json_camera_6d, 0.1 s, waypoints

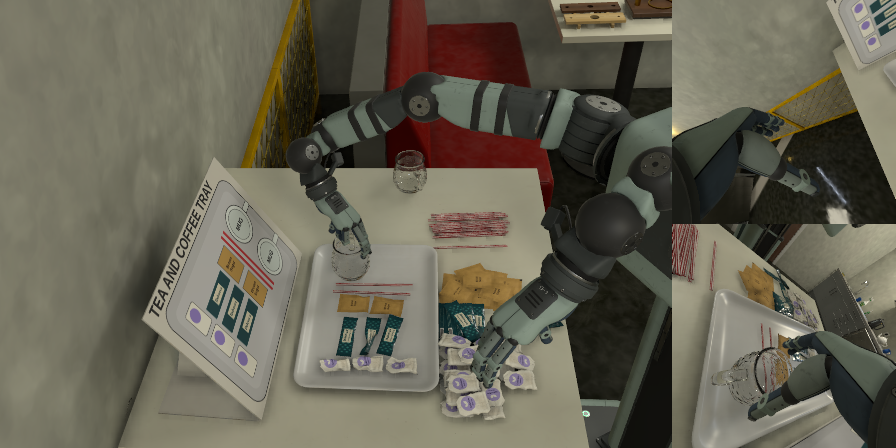R 26 34 1427, 8 74 67, 68 45 -58, 81, tips 13 -11 103, 20 89 104, 5 89 106, -8 34 55. L 216 157 851, 8 74 66, 91 -33 26, 81, tips 13 10 103, 18 -89 104, 3 -89 105, -11 -90 102. Base. Camera 1065, -7 -74 -66
{"right": {"position": [0.026, 0.034, 1.427], "rotation": [0.728, -0.498, 0.472, 0.682, 0.448, -0.578], "gripper": 0.081, "thumb": [0.013, -0.011, 0.103], "index": [0.020, 0.089, 0.104], "middle": [0.005, 0.089, 0.106], "ring": [-0.008, 0.034, 0.055]}, "left": {"position": [0.216, 0.157, 0.851], "rotation": [-0.415, -0.581, 0.700, 0.907, -0.330, 0.264], "gripper": 0.081, "thumb": [0.013, 0.010, 0.103], "index": [0.018, -0.089, 0.104], "middle": [0.003, -0.089, 0.105], "ring": [-0.011, -0.090, 0.102]}, "base": [0.000, 0.000, 0.000]}

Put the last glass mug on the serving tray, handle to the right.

{"right": {"position": [0.025, -0.002, 1.399], "rotation": [0.738, -0.493, 0.461, 0.670, 0.456, -0.586], "gripper": 0.081, "thumb": [0.013, -0.010, 0.104], "index": [0.020, 0.089, 0.104], "middle": [0.005, 0.089, 0.106], "ring": [-0.008, 0.034, 0.055]}, "left": {"position": [0.217, 0.157, 0.851], "rotation": [-0.415, -0.582, 0.700, 0.907, -0.329, 0.265], "gripper": 0.081, "thumb": [0.013, 0.010, 0.103], "index": [0.018, -0.089, 0.104], "middle": [0.003, -0.089, 0.105], "ring": [-0.011, -0.090, 0.102]}, "base": [0.000, 0.000, 0.000]}
